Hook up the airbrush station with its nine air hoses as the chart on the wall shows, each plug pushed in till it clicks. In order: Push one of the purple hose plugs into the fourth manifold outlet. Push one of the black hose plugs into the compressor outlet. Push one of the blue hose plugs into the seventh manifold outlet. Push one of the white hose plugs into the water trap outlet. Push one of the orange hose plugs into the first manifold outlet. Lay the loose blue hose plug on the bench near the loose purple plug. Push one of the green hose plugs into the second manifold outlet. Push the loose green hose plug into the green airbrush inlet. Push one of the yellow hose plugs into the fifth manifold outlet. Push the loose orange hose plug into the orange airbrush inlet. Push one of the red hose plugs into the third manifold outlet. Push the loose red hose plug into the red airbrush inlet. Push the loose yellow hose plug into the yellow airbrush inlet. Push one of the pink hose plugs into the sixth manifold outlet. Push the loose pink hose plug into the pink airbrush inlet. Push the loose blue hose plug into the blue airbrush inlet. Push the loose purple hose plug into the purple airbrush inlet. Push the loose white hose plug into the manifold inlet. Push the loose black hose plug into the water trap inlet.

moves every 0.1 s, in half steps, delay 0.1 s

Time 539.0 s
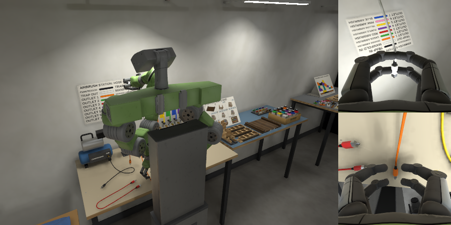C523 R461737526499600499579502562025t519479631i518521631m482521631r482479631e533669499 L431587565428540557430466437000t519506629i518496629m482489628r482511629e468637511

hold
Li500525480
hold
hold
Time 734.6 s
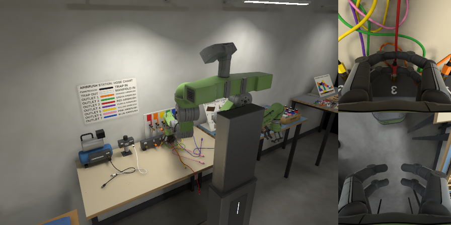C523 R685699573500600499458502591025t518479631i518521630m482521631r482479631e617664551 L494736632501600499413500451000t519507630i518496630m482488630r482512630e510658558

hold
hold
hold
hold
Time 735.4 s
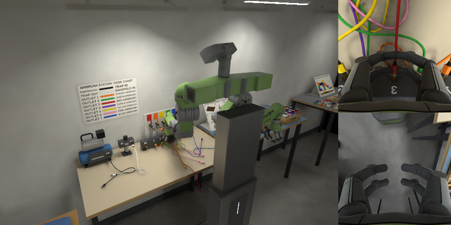C523 R685699572500600499458502591025t518479631i518521630m482521631r482479631e617664551 L494736632501600499413500451000t519507630i518496630m482488630r482512630e510658558

hold
hold
hold
hold
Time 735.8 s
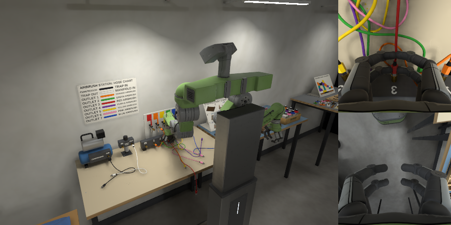C523 R685699573500600499458502591025t518479631i518521630m482521631r482479631e617664551 L494736632501600499413500451000t519507630i518496630m482488630r482512630e510658558

hold
hold
hold
hold
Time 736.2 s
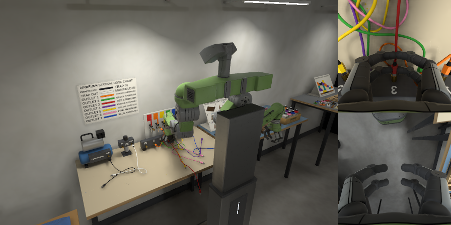C523 R685699572500600499458502591025t518479631i518521630m482521631r482479631e617664551 L494736632501600499413500451000t519507630i518496630m482488630r482512630e510658558

hold
hold
hold
hold
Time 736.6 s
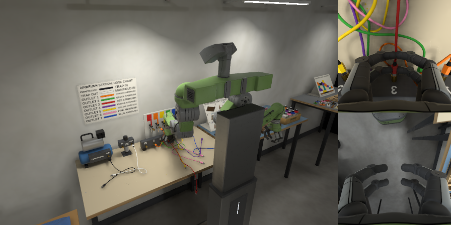C523 R685699572500600499458502591025t518479631i518521630m482521631r482479631e617664551 L494736632501600499413500451000t519507630i518496630m482488630r482512630e510658558

hold
hold
hold
hold
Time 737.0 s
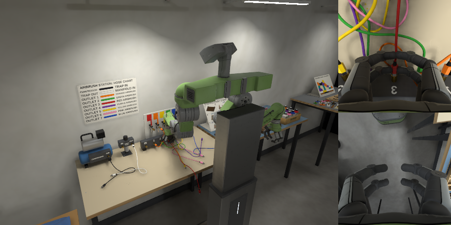C523 R685699572500600499458502591025t518479631i518521630m482521631r482479631e617664551 L494736632501600499413500451000t519507630i518496630m482488630r482512630e510658558

hold
hold
hold
hold
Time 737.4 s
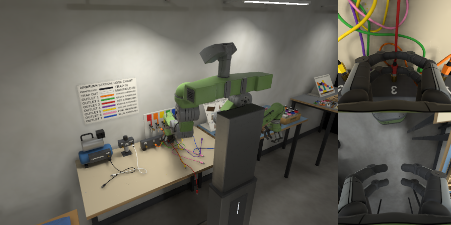C523 R685699572500600499458502591025t518479631i518521630m482521631r482479631e617664551 L494736632501600499413500451000t519507630i518496630m482488630r482512630e510658558

hold
hold
hold
hold
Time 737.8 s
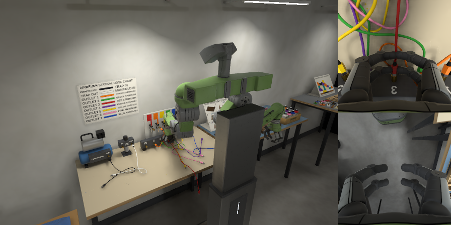C523 R685699572500600499458502591025t518479631i518521630m482521631r482479631e617664551 L494736632501600499413500451000t519507630i518496630m482488630r482512630e510658558

hold
hold
hold
hold
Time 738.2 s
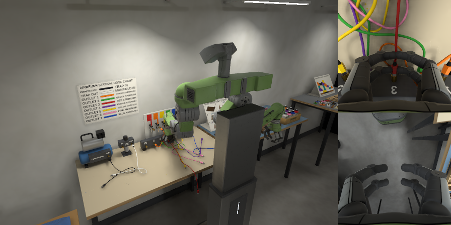C523 R685699572500600499458502591025t518479631i518521630m482521631r482479631e617664551 L494736632501600499413500451000t519507630i518496630m482488630r482512630e510658558

hold
hold
hold
hold
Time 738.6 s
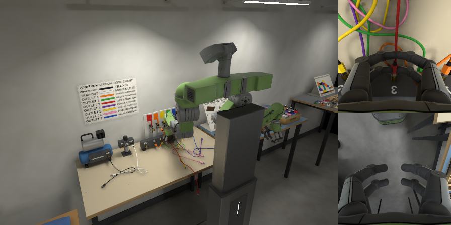C523 R685699572500600499458502591025t518479631i518521630m482521631r482479631e617664551 L494736632501600499413500451000t519507630i518496630m482488630r482512630e510658558

hold
hold
hold
hold
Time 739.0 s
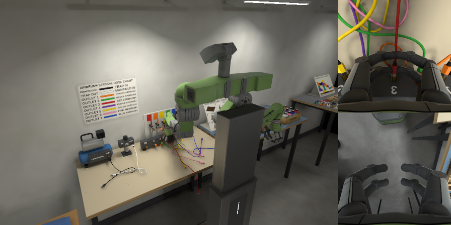C523 R685699572500600499458502591025t518479631i518521630m482521631r482479631e617664551 L494736632501600499413500451000t519507630i518496630m482488630r482512630e510658558

hold
hold
hold
hold
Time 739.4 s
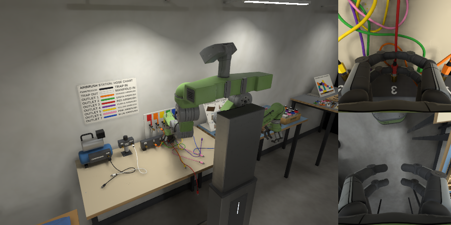C523 R685699572500600499458502591025t518479631i518521630m482521631r482479631e617664551 L494736632501600499413500451000t519507630i518496630m482488630r482512630e510658558

hold
hold
hold
hold
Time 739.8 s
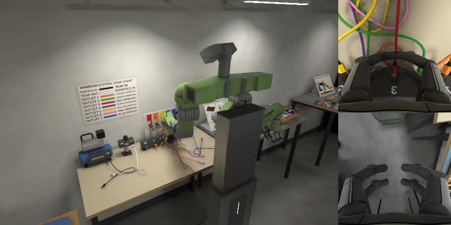C523 R685699572500600499458502591025t518479631i518521630m482521631r482479631e617664551 L494736632501600499413500451000t519507630i518496630m482488630r482512630e510658558

hold
hold
hold
hold
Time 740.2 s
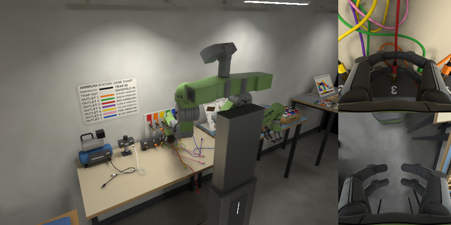C523 R685699572500600499458502591025t518479631i518521630m482521631r482479631e617664551 L494736632501600499413500451000t519507630i518496630m482488630r482512630e510658558

hold
hold
hold
hold
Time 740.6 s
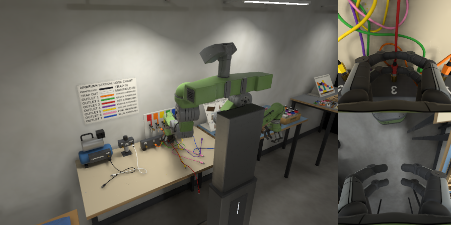C523 R685699572500600499458502591025t518479631i518521630m482521631r482479631e617664551 L494736632501600499413500451000t519507630i518496630m482488630r482512630e510658558

hold
hold
hold
hold
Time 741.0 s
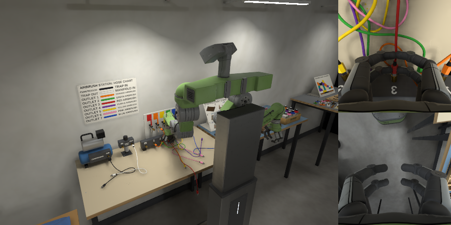C523 R685699572500600499458502591025t518479631i518521630m482521631r482479631e617664551 L494736632501600499413500451000t519507630i518496630m482488630r482512630e510658558

hold
hold
hold
hold
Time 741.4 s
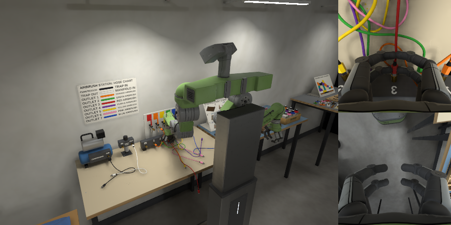C523 R685699572500600499458502591025t518479631i518521630m482521631r482479631e617664551 L494736632501600499413500451000t519507630i518496630m482488630r482512630e510658558

hold
hold
hold
hold
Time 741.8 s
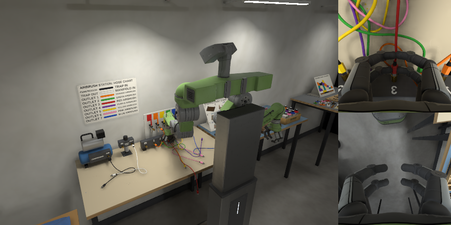C523 R685699572500600499458502591025t518479631i518521630m482521631r482479631e617664551 L494736632501600499413500451000t519507630i518496630m482488630r482512630e510658558

hold
hold
hold
hold
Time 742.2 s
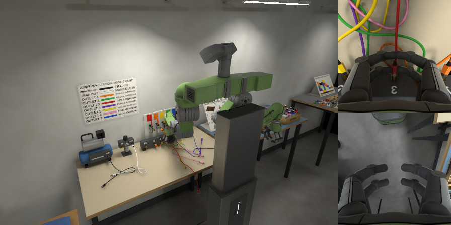C523 R685699572500600499458502591025t518479631i518521630m482521631r482479631e617664551 L494736632501600499413500451000t519507630i518496630m482488630r482512630e510658558

hold
hold
hold
hold
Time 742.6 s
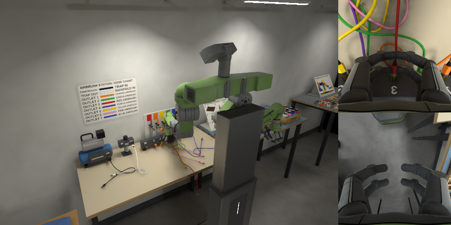C523 R685699572500600499458502591025t518479631i518521630m482521631r482479631e617664551 L494736632501600499413500451000t519507630i518496630m482488630r482512630e510658558

hold
hold
hold
hold
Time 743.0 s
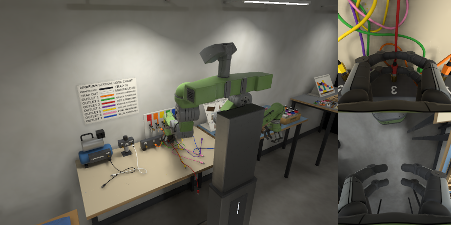C523 R685699572500600499458502591025t518479631i518521630m482521631r482479631e617664551 L494736632501600499413500451000t519507630i518496630m482488630r482512630e510658558

hold
hold
hold
hold
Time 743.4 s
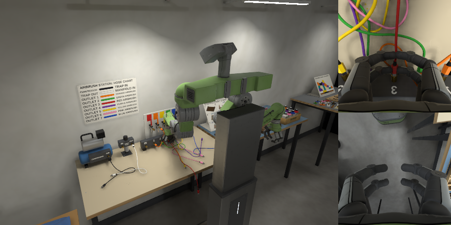C523 R685699572500600499458502591025t518479631i518521630m482521631r482479631e617664551 L494736632501600499413500451000t519507630i518496630m482488630r482512630e510658558

hold
hold
hold
hold
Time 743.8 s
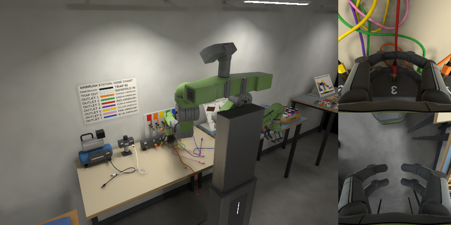C523 R685699572500600499458502591025t518479631i518521630m482521631r482479631e617664551 L494736632501600499413500451000t519507630i518496630m482488630r482512630e510658558

hold
hold
L500498496500500500500
hold
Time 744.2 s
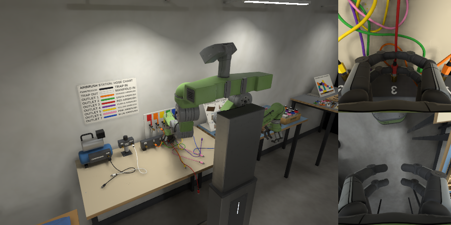C523 R685699572500600499458502591025t518479631i518521630m482521631r482479631e617664551 L494736632501600499413500451000t519507630i518496630m482488630r482512630e510658558

hold
hold
hold
hold
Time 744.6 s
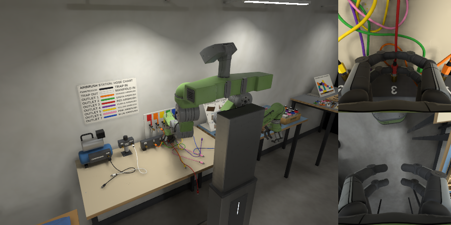C523 R685699572500600499458502591025t518479631i518521630m482521631r482479631e617664551 L494736632501600499413500451000t519507630i518496630m482488630r482512630e510658558

hold
hold
hold
Lt499484488i500523481m500524483r500476483
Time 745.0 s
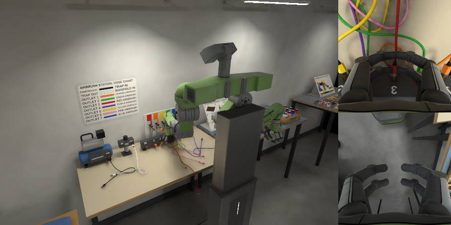C523 R685699572500600499458502591025t518479631i518521630m482521631r482479631e617664551 L494736632501600499413500451000t519507630i518496630m482488630r482512630e510658558

L500500494t499493493i500511490m500514491r500485490
Lt499506499i500493498m500499498r500500498
Lt500513501i500484501m500492501r500508501
Lt500513501i500483501m500490501r500509501
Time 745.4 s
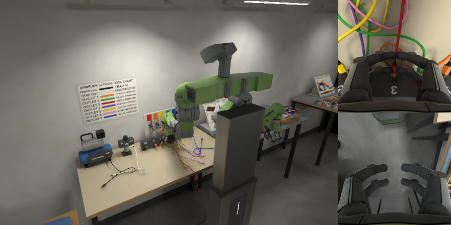C523 R685699572500600499458502591025t518479631i518521630m482521631r482479631e617664551 L494736632501600499413500451002t518510629i518492629m482487629r482513629e510658557

L500500496m500490502r500510502
Lt500503500i500495500m500493501r500507501
hold
Lt500499500i500501500
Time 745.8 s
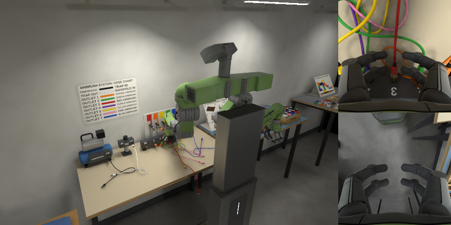C523 R685699572500600499458501591025t518479631i518521630m482521631r482479631e617664551 L494736631501600499413500451027t518522631i518478631m482477631r482523631e510658557

L498498500
Lm500500501
Lr500499500
L498496500m500501501r500498500
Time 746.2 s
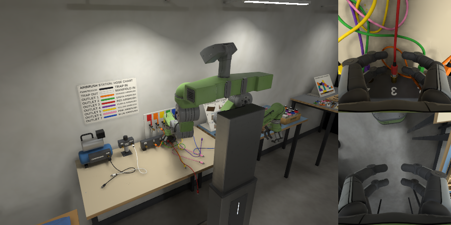C523 R685699572500600499458501591025t518479631i518521630m482521631r482479631e617664551 L494736632501600499413500451026t518521631i518479631m482476631r482524631e510658558

L498494498m500502500
L500488494r500498500
L504478488m500502499r500498500
L510472478m500502499
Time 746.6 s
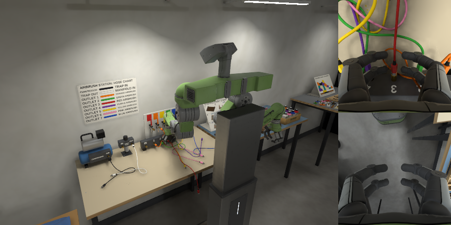C523 R685699572500600499458502591025t518479631i518521630m482521631r482479631e617664551 L494734631500600499413500451026t518521631i518479631m482478631r482522631e510658557

L519470464
L527472451
L533476441
L535478435
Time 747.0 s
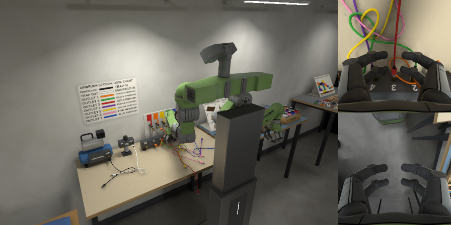C523 R685699572500600498458502591025t518479631i518521630m482521631r482479631e617664551 L499729623500600500413500451025t518521631i518479631m482480631r482520631e513661549

L533476435
L531470443
L525460454
L517448466
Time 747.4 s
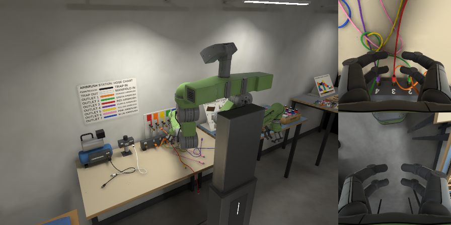C523 R685699572500600499458502591025t518479631i518521630m482521631r482479631e617664551 L506722611500600500413500451025t518521631i518479631m482480631r482520631e517663535

L510436478
L508430486
L506428486
L506440476
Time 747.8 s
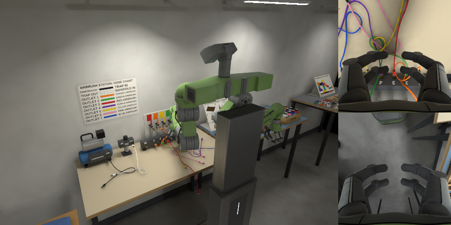C523 R685699572500600499458502591025t518479631i518521630m482521631r482479631e617664551 L508709607500600500413500451025t518521631i518479631m482480631r482520631e518659531

L509462458
L511492436e507512450
L512524412
L512544396
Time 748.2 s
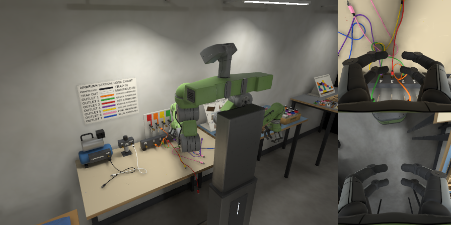C523 R685699572500600498458502591025t518479631i518521630m482521631r482479631e617664551 L510703597500600500413500451025t518521631i518479631m482480631r482520631e520657524

L514552390
L514556392
L514556396
L512548410
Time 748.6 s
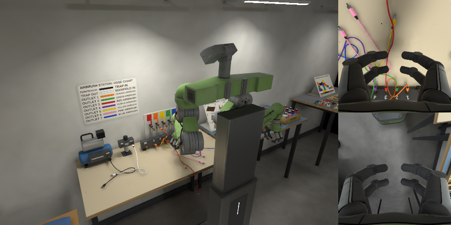C523 R685699572500600499458501591025t518479631i518521630m482521631r482479631e617664551 L513714574500600500413500451025t518521631i518479631m482480631r482520631e522663501

L509536436
L505522462
L500510482
hold
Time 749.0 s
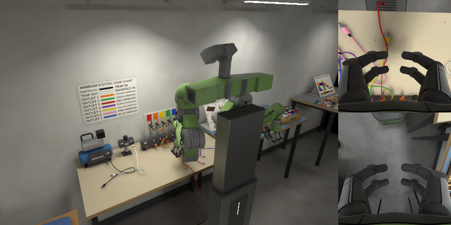C523 R685699572500600499458501591025t518479631i518521630m482521631r482479631e617664551 L515720562501600499413500451025t518521631i518479631m482480631r482520631e524664486

hold
hold
B498498500
B491490500
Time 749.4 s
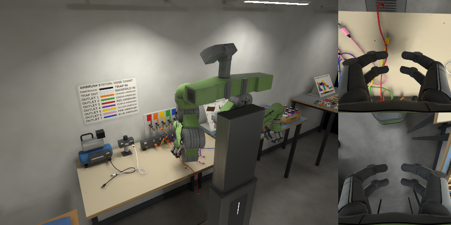C523 R685699572500600499458501591025t518479631i518521630m482521631r482479631e617664551 L515721562501600499413500451025t518521631i518479631m482480631r482520631e524664485

B481479500
B474470500
B473469500
B478475500
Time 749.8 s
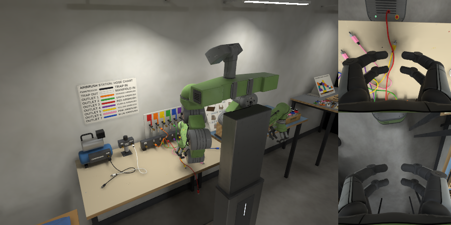C523 R696698570501600499458502591025t518479631i518521630m482521631r482479631e627664549 L526721559501600499413501451025t518521631i518479631m482480631r482520631e535664483

B488487500
hold
hold
hold
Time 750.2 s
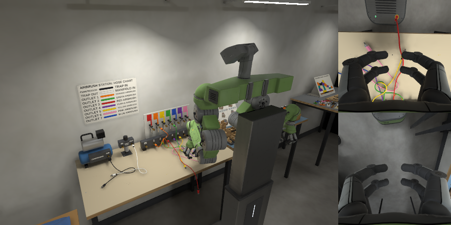C523 R706699567500600499458501591025t518479631i518521630m482521631r482479631e636664546 L535720557500600499413500451025t518521631i518479631m482480631r482520631e544664481

hold
hold
hold
L510496498
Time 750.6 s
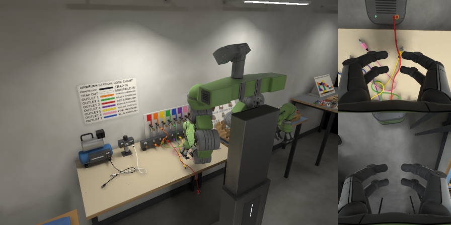C523 R702699568501600499458502591025t518479631i518521630m482521631r482479631e635664547 L532721558501600499413500451025t518521631i518479631m482480631r482520631e543664481

hold
hold
L490512500
L492524498e502514498
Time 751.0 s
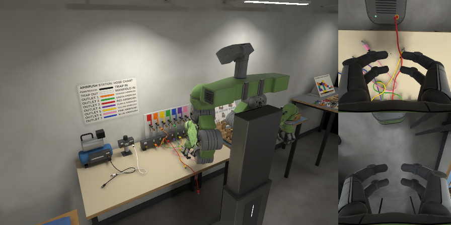C523 R704699568500600499458501591025t518479631i518521630m482521631r482479631e636664547 L534721558501600499413500451025t518521631i518479631m482480631r482520631e543664481

L494536496
L494544496500500500500
L496540496
L496528498
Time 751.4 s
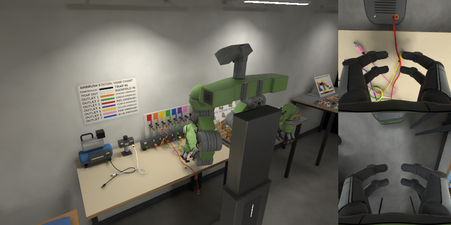C523 R703699568500600499458501591025t518479631i518521630m482521631r482479631e636664547 L532729557501600498413500451025t518521631i518479631m482480631r482520631e544668481

L496514498
hold
hold
L500500500500500498500
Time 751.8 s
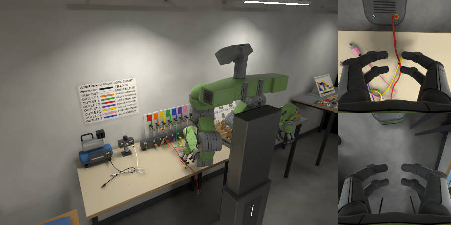C523 R703699568500600499458501591025t518479631i518521630m482521631r482479631e636664547 L532732557501600499413500451025t518521631i518479631m482480631r482520631e544669481

hold
hold
L504508492508496506500t500498500i500503500m500503500r500497500
L510522482518490512500t500498499i500503499m500503499r500497499
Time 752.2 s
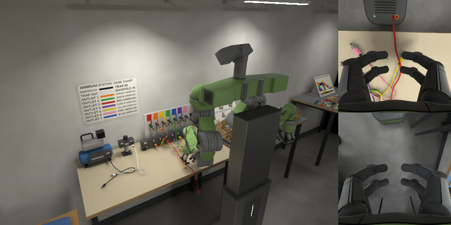C523 R704699568500600499458501591025t518479631i518521630m482521631r482479631e636664547 L532732557501600499413501450025t518521631i518479631m482480631r482520631e544669481

L515536472526484517500t500493496i500511495m500511495r500489495
L515542470528484519500t500497500i500503500m500502500r500498500
L510544478520490514500t500496498i500507497m500506497r500493497
L504542490510496506500t500502502i500499503m500499503r500501503
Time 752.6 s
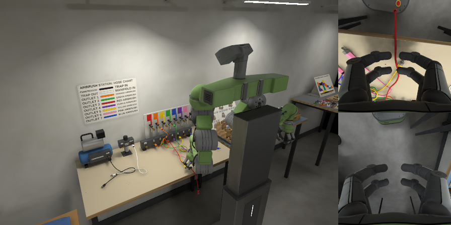C523 R704699568500600499458501591025t518479631i518521630m482521631r482479631e636664547 L535740552488598515419499442014t518516629i518486629m482486628r482513629e542669467

L500532498504498502500t500497501i500503502m500503502r500497502
L500520500i500502502r500498502
L500508500t500495501i500504501m500504501r500496501
Lt500495500i500505500m500505500r500495500
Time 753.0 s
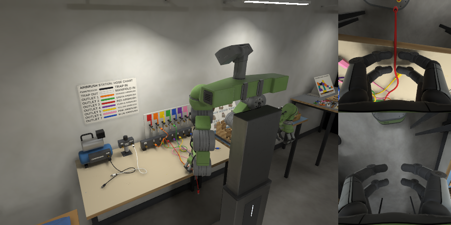C523 R703699568500600499458501591025t518479631i518521630m482521631r482479631e636664547 L535746552486597518420500441009t518513630i518488631m482488631r482511631e540670464

Lt500495500i500505500m500505500r500495500
Lt500496500i500505500m500505500r500495500
Lt500496499i500506499m500506499r500494499
Lt500495499i500506499m500507499r500493499
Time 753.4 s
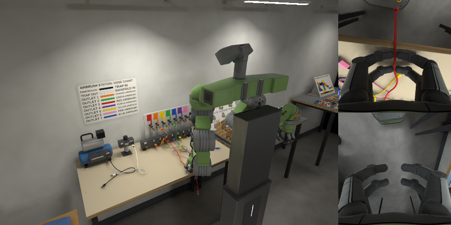C523 R704699568500600499458501591025t518479631i518521630m482521631r482479631e636664547 L535746551486597518420500441001t518509632i518492632m482491632r482508632e540670464

Lt500496497i500507496m500508495r500493495
Lt500490493i500515490m500516489r500484489
Lt500487491i500520486m500520485r500480485
Lt500490494i500515490m500516490r500484490
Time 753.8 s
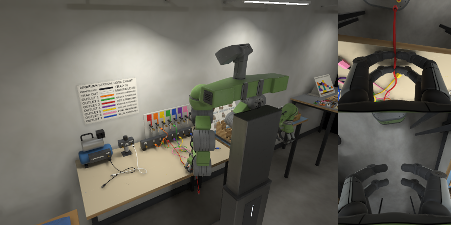C523 R704699568500600499458501591025t518479631i518521630m482521631r482479631e636664547 L535746551486597518420500441000t518508631i518493631m482493632r482507632e540670464

Lt500490494i500516490m500516490r500484490
hold
Lt500489493i500517489m500517489r500483489
hold
